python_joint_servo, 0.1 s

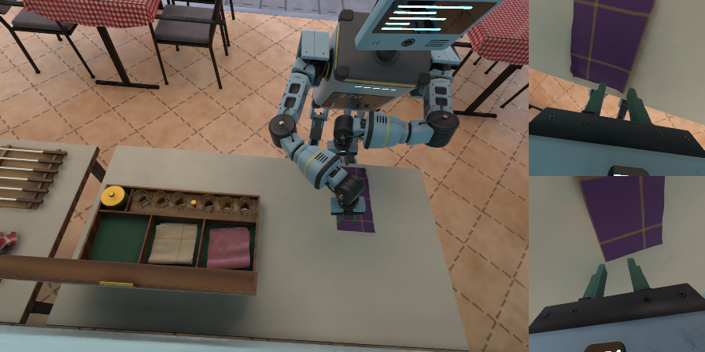R joints 108 21 -75 71 81 -82 -131, 637 -84 70, 11 25 -96, 1 97 25, 38. L joints 126 -9 -100 92 96 -93 99, 385 -81 71, 5 24 -97, 0 -97 -24, 38. Torso joints 368. Base. Camera 1032 -425 1022, -50 3 -86, -5 100 6
right.servo_j([1.891, 0.362, -1.305, 1.238, 1.414, -1.432, -2.288])
right.gripper.move(0.038)
left.servo_j([2.203, -0.155, -1.746, 1.599, 1.668, -1.624, 1.731])
left.gripper.move(0.038)
torso.move(0.368)
base.move(0.000, 0.000, 0.000)

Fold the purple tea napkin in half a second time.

right.servo_j([1.911, 0.361, -1.293, 1.238, 1.426, -1.459, -2.285])
left.servo_j([2.230, -0.150, -1.724, 1.602, 1.694, -1.644, 1.727])
